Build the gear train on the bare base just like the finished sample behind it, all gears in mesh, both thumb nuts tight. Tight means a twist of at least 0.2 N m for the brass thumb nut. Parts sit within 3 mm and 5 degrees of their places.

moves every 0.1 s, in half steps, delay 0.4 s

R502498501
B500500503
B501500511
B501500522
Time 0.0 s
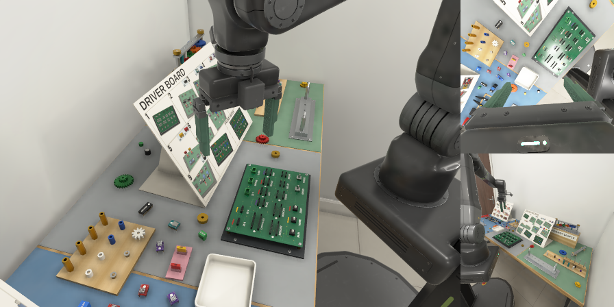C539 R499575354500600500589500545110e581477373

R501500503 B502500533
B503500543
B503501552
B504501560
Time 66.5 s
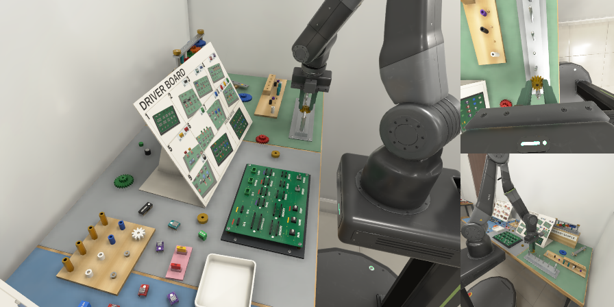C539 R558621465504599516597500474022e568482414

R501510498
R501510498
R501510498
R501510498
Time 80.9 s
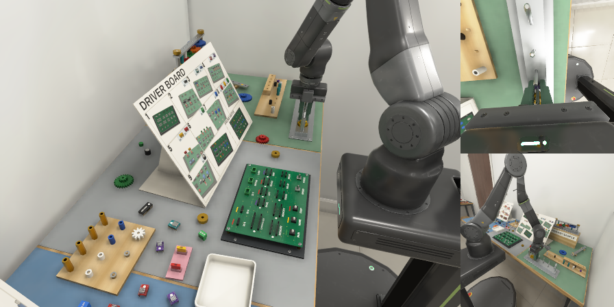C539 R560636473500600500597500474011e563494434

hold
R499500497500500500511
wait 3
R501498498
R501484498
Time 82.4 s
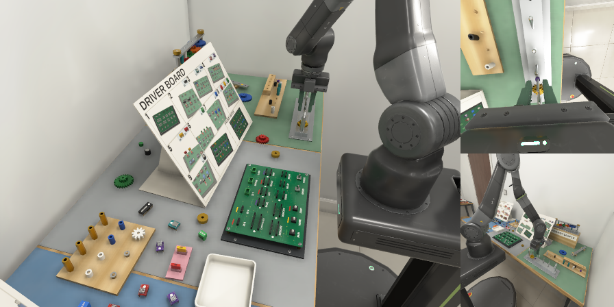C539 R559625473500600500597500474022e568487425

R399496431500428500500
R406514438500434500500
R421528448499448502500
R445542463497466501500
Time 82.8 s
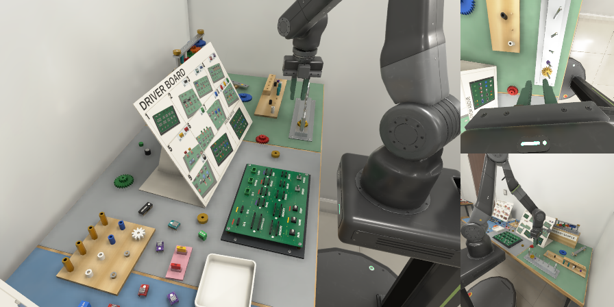C539 R545612463500600500600500504027e567481409

R465552476499482502500
R483548489499492502500
R496536495
R499522497
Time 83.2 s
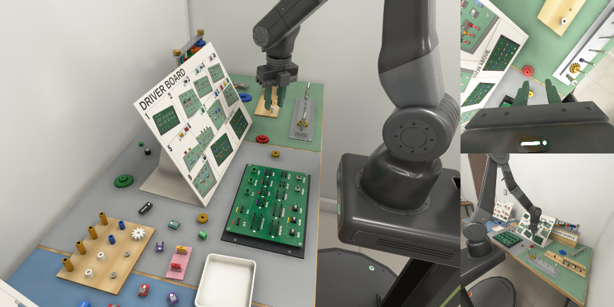C539 R528615452500600501590499543033e560482406

R501514498
R501506498
R501502498
hold
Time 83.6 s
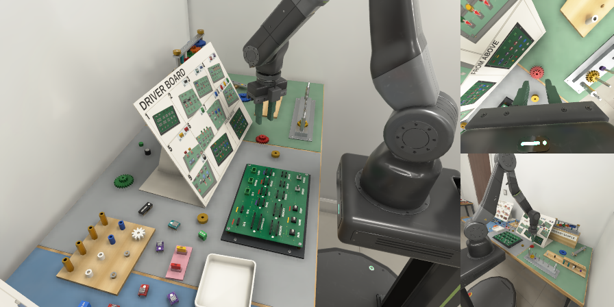C539 R523625449500600500586500551033e550487410

hold
hold
R501514498500514500500
R500530500500528500500
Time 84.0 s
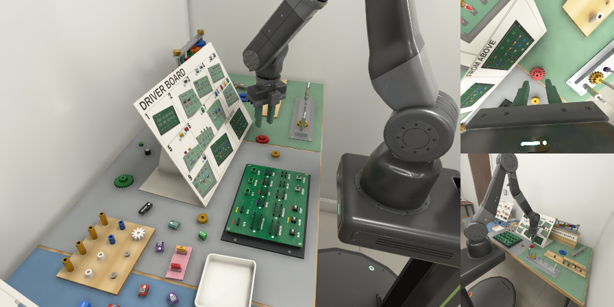C539 R523626449500600500586500551033e549488410

R500542500500534500500
R500544500500534500500
R501538498500522500500
R501528498
R503516499
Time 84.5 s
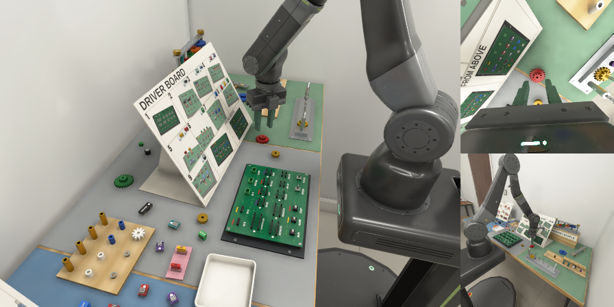C539 R523632449500600500594500535033e545491413

R503510499
hold
hold
hold
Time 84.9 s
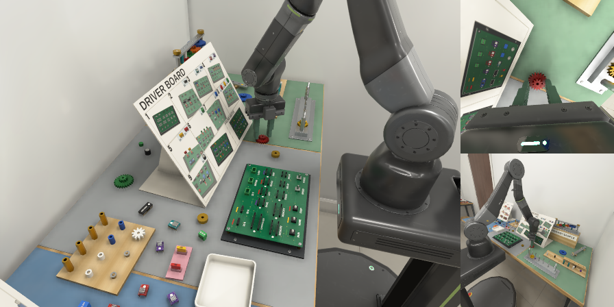C539 R523639449500600500597500526033e540495417

hold
hold
R501498498500500500467
hold
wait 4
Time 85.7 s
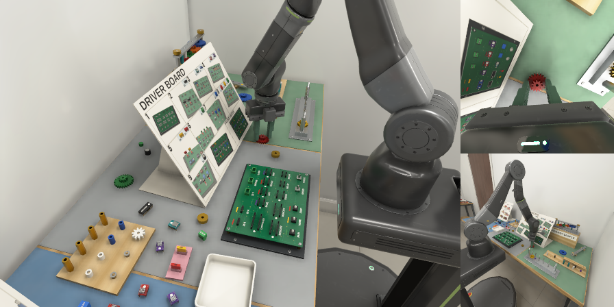C539 R523639449500600500596500526033e540495417

R501490498
R501474498
R501448498
R503422499
R508410502
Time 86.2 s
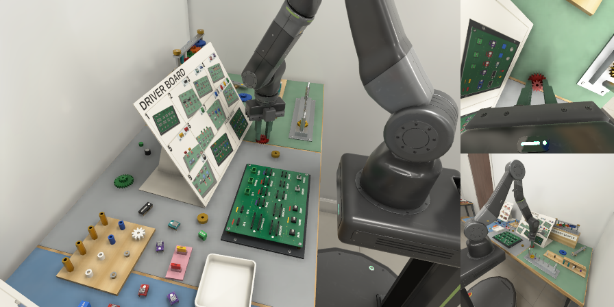C539 R523639449500600500596500526022e540495417

R517414507
R532426517500506500500
R550440530500516500500
R568456542501526498500
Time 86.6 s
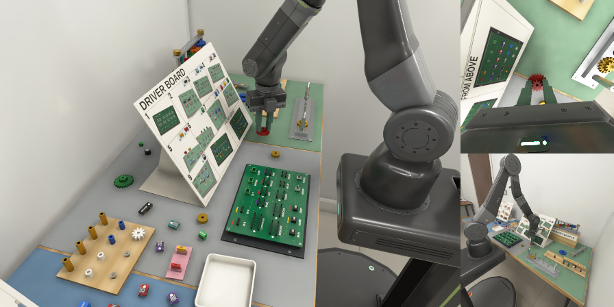C539 R523626449500600500596500526022e551487409

R586472551501536498500
R593486555500540500500
R589498553500538500500
R577510547501532498500
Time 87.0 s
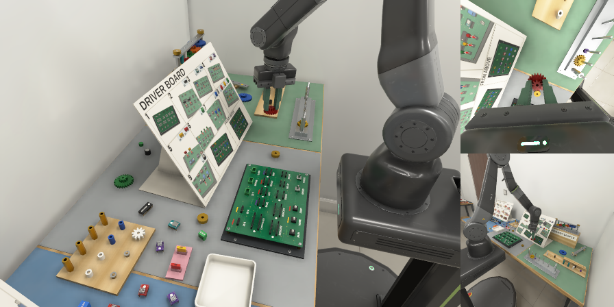C539 R531612454499600500598501518022e565481405

R564518537501526498500
R548524529501518498500
R531528519501512498500
R518528510501508498500
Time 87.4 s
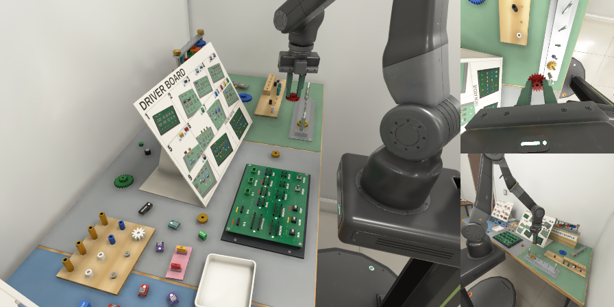C539 R550609466499600499600501491022e572480411

R508524502
R503518499502502501500
R501512498
hold
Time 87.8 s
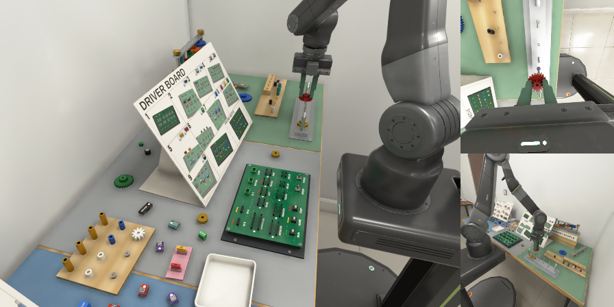C539 R559614471500600500598500479022e572482416

R499500497
hold
hold
hold
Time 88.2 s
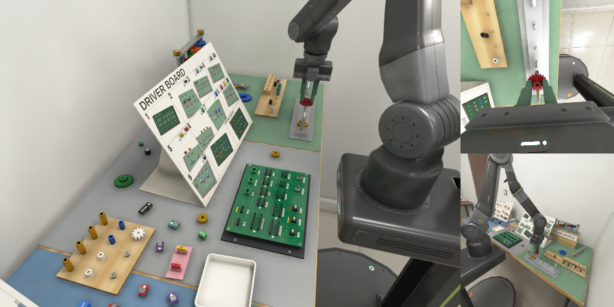C539 R560618472500600500597500477022e571484420

R501500498
R501502498
R499504497
R499508497
R501510498
R501510498
R499510497
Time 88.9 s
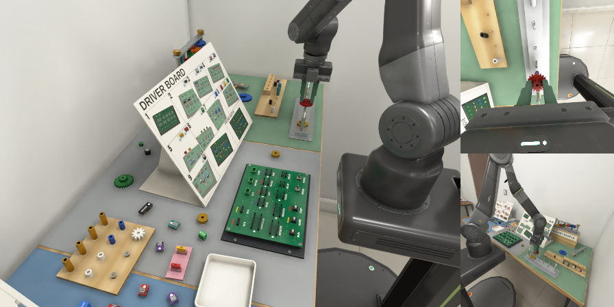C539 R560619472500600500597500477022e570484420

R499510497
R501510498
R501510498
R501510498
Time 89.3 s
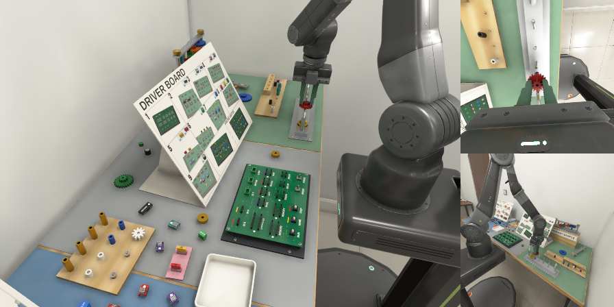C539 R560621472500600500597500477022e569485422

R499510497
R499510497
R501510498
R501510498
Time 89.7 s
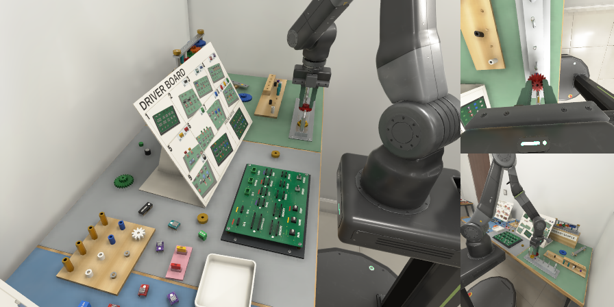C539 R560624472500600500597500477022e568486424

R501510498
R499510497
R501510498
R501510498
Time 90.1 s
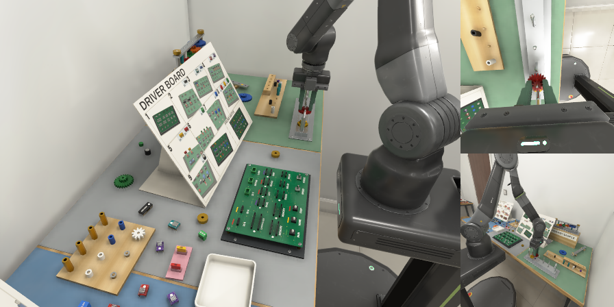C539 R560626472500600500597500477022e567488426

R501510498
R499510497
R499510497
R501510498
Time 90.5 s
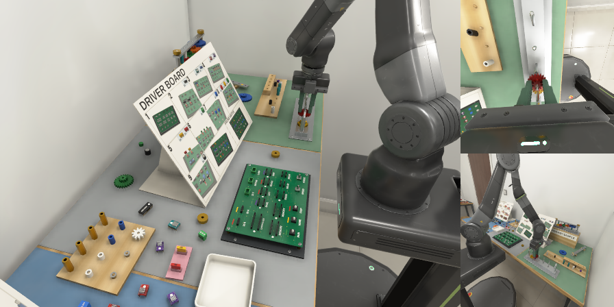C539 R560629472500600500597500477022e566489428

R501512498
R501510498
hold
R501500498
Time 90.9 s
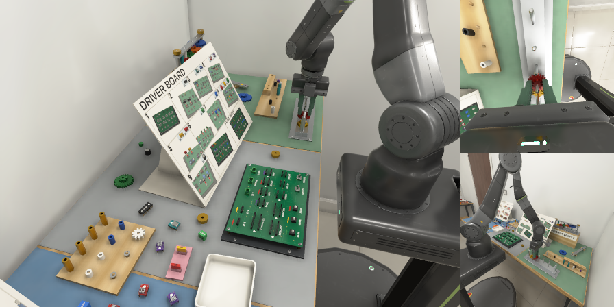C539 R560631472500600500597500477022e565490430

hold
hold
hold
hold
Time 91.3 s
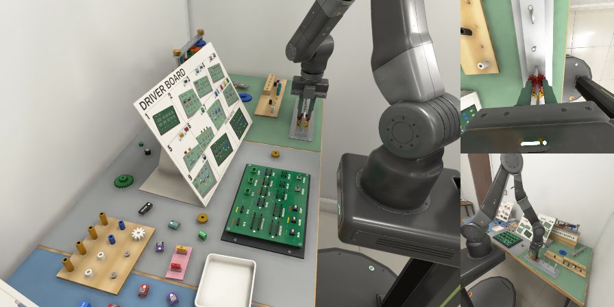C539 R560632472499600500597501477022e564491431

hold
R499500497500500500510
R499500497500500500509
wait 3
R501498498
R501490498
R501472498
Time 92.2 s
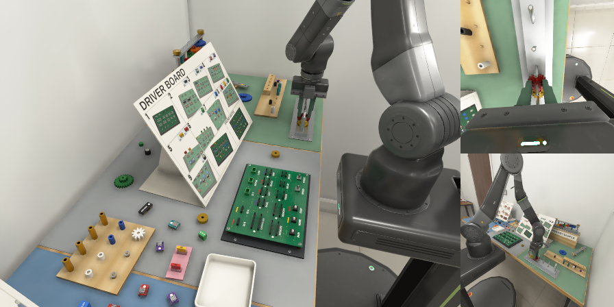C539 R560632472499600500597501477032e564491431

R499450502
R492430510500498500500
R483426523500484500500
R472436539501454498500
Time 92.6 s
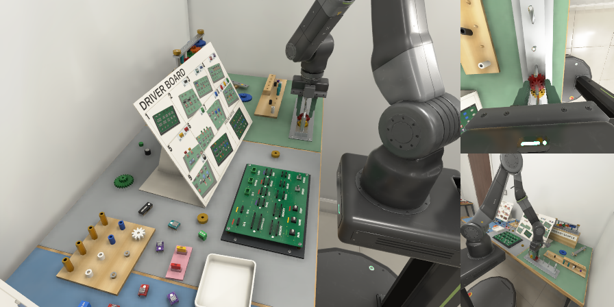C539 R560631472500600500597500477031e565491430

R463454551501426498491
R460472553500412500500
R461486554500408500500
R462492552500408500500
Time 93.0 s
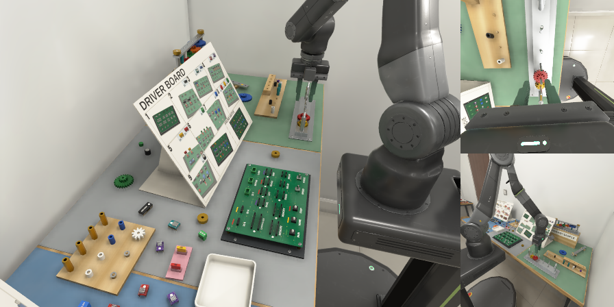C539 R557617475499600500599501486031e569485421

R463498551500408500500
R463504551500408500500
R464512553500408500500
R461526554502412501500
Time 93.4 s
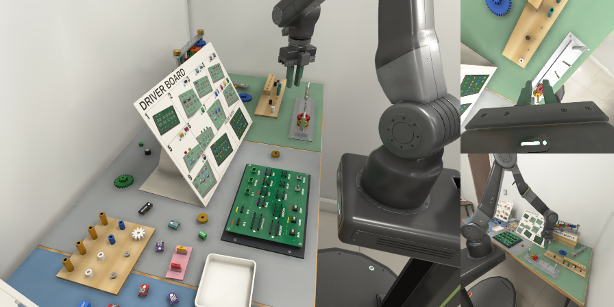C539 R549612487500600500587500549022e567487424

R465542547502428501500
R476552532502456501500
R488552518500480500500
R494542506
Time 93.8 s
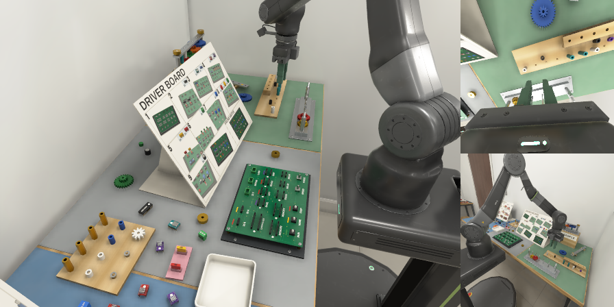C539 R539615501500600499529501596022e560495434

R500530500502500501500
R501518498
R501510498
hold
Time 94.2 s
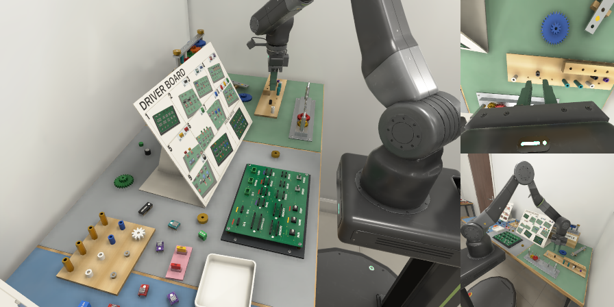C539 R536625506500600499508501600022e555502442

hold
hold
hold
hold
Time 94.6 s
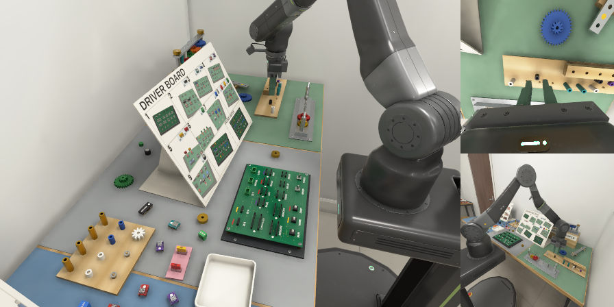C539 R536628506500600500508500600022e554504444

R501512498
R501524498
R499534497
R499536497
R501530498
R501522498
R501514498
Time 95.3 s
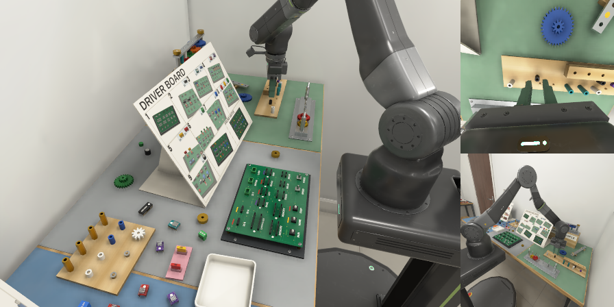C539 R535632506500600500508500600022e553506446

R501508498
hold
hold
hold
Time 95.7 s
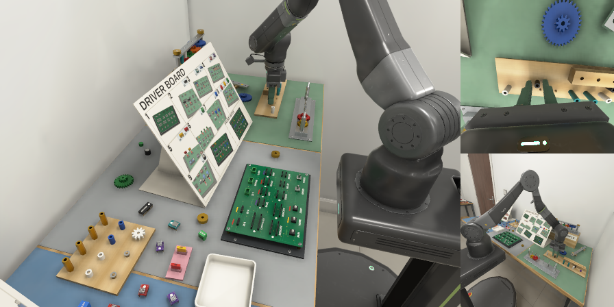C539 R535638506500600500508500600022e551509448

hold
hold
R501498498500500500478
hold
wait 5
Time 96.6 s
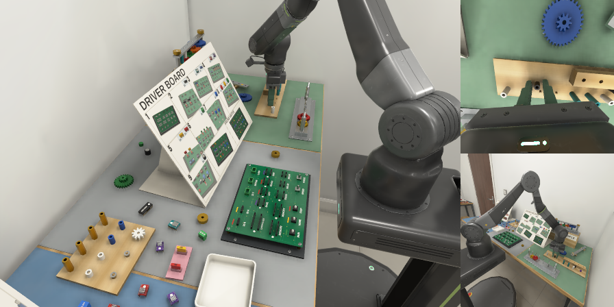C539 R535639506500600500508500600022e551510448

hold
R501488498
R501472498
R501448498
R502424496
R508412490500504500500
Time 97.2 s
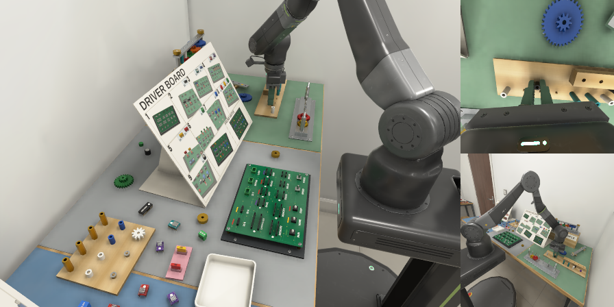C539 R535639506500600500508500600011e552509448

R516414484500510500500
R528430474500530500500
R538446464500558500500
R543464455498576499500
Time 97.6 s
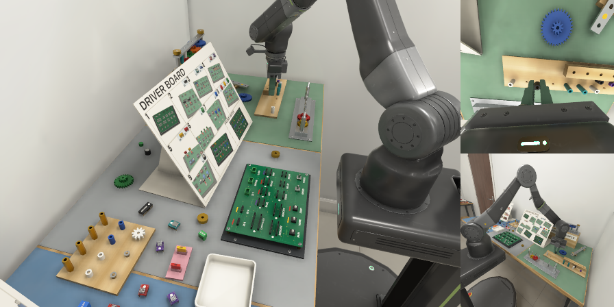C539 R536624505500600500509500600011e556501441

R543478455498582499500
R541488459500584500500
R540494460500584500500
R541498459500584500500
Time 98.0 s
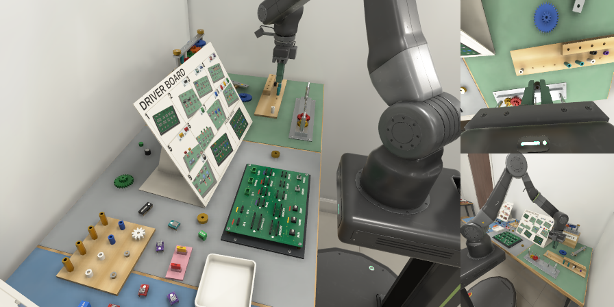C539 R543612498500600500546500589011e563492432

R541502459500584500500
R541508459500582500500
R541516459500578500500
R535522465500566500500
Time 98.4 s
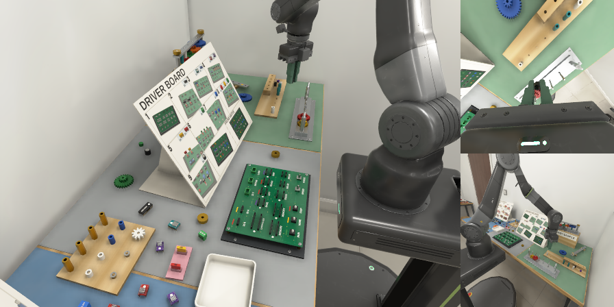C539 R552611490500600500589500545011e568487426

R523528474500550500500
R513528484498532499500
R506524494500516500500
R502516496500506500500
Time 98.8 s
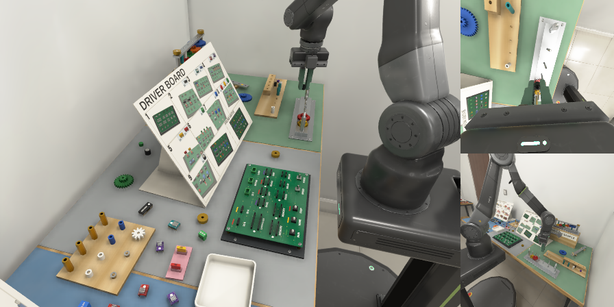C539 R560614482500600500599500490011e572485423

R499510497
R499506497
hold
hold
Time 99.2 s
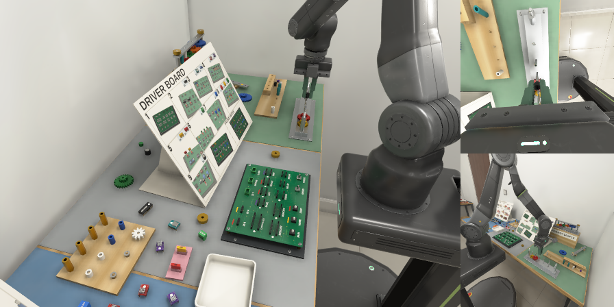C539 R562619480500600500597500474011e571486425

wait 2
R500500500
R500504500
R501508498
R501510498
R499510497
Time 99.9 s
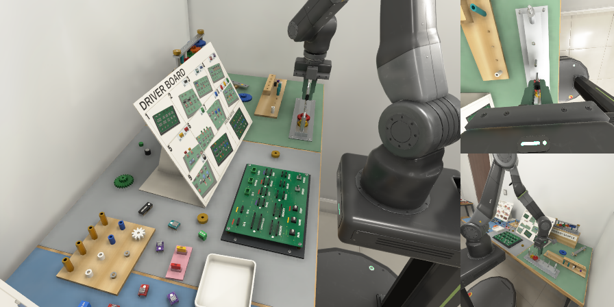C539 R562620480500600500597500474011e570487426

R499510497
R499510497
R501510498
R501510498
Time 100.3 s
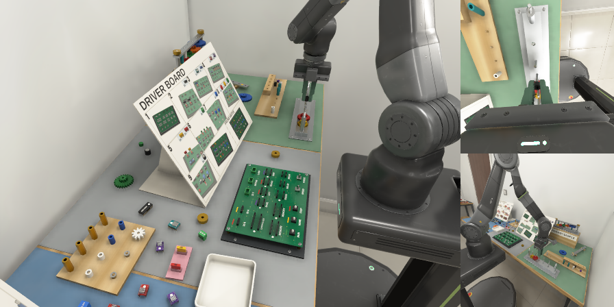C539 R562622480500600500597500474011e570488428

R501510498
R499510497
R499510497
R501510498
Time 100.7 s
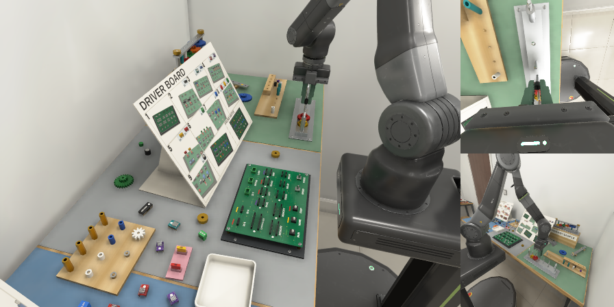C539 R562625480500600500597500474011e569489429

R501510498
R501510498
R501510498
R501510498
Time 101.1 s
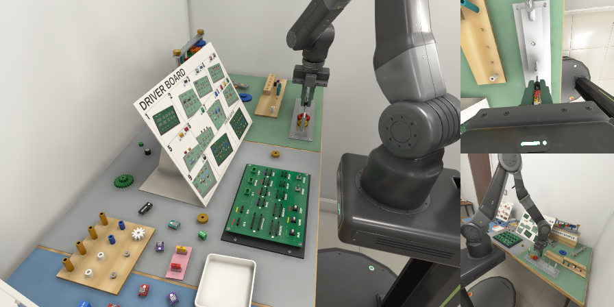C539 R562627480500600500597500474011e568490431

R499510497
R499510497
R501510498
R501510498
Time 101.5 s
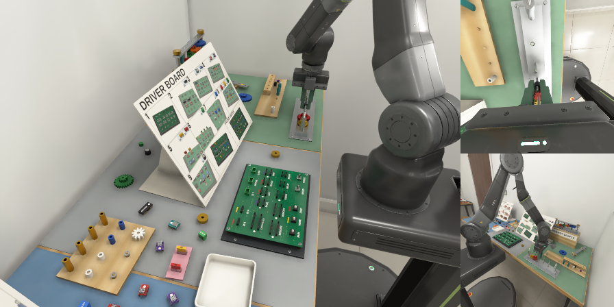C539 R562630480500600500597500474011e567492433

R501510498
R501510498
R501512498
R501512498
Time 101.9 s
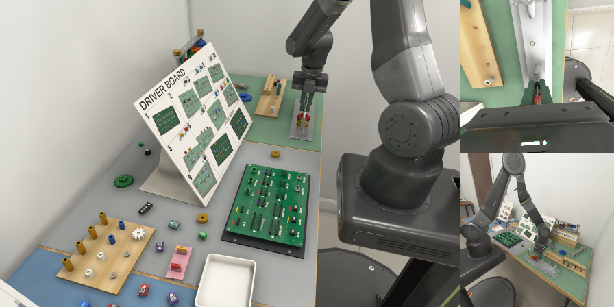C539 R562632480500600500597500474011e566493435

R501510498
R501508498
hold
hold
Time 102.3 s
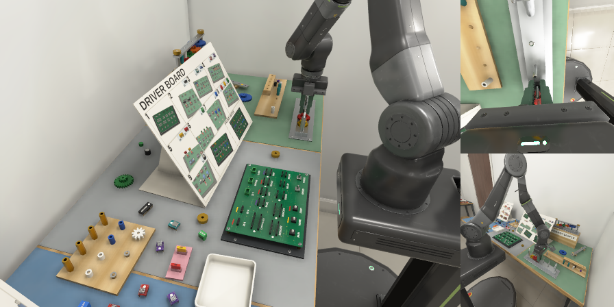C539 R562635480500600500597500474011e565495437

R501500498500500500511
hold
hold
hold
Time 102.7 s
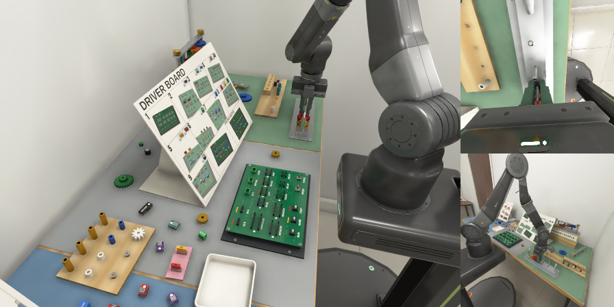C539 R562636480500600500597500474011e565495438

hold
R499484497
R499462497
R499430497
R498402495
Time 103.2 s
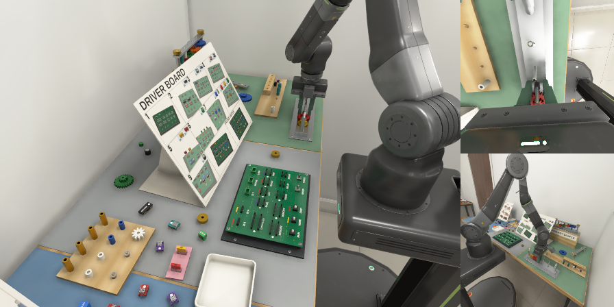C539 R562636480500600500597500474022e565495438

R494384485500486500500
R488378473497468501500
R478390454495456502500
R469410435493450501500
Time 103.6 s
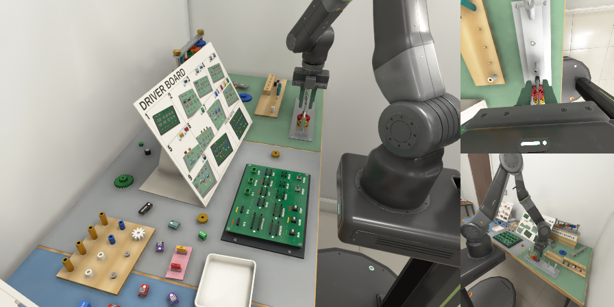C539 R562626480500600500597500474022e567491432

R460436414492442498500
R452458396492434498500
R445478383490426497500
R443492375491418495500
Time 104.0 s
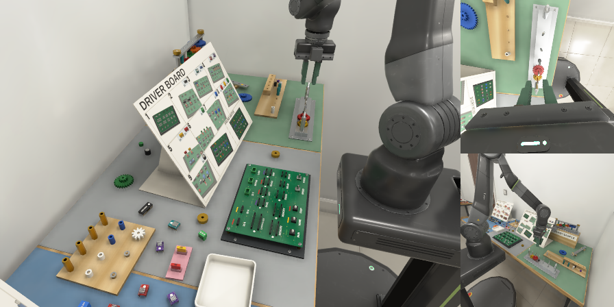C539 R558602473499600498600501498022e576480412

R442500373489412494500
R444500374490410492500
R445502376490410492500
R443502380493410492500
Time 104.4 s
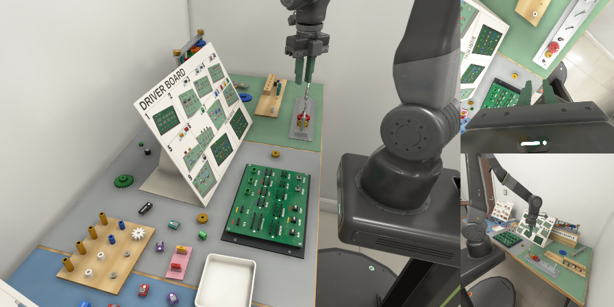C539 R548594450504600493588499547022e580475395

R443500380496410491500
R442500377496412491500
R440502376496414491500
R437502377499418490511
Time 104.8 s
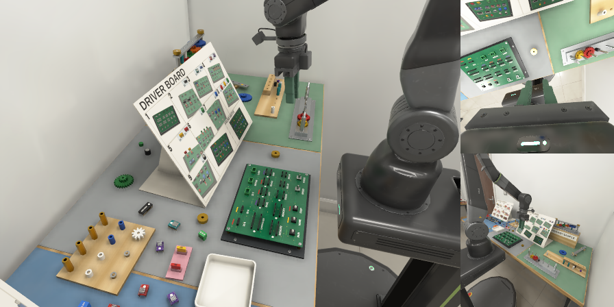C539 R534593421517598495532499595022e581474384

R436500376502424492500
R436502376501430494500
R434502375500442496500
R431502376500456496500
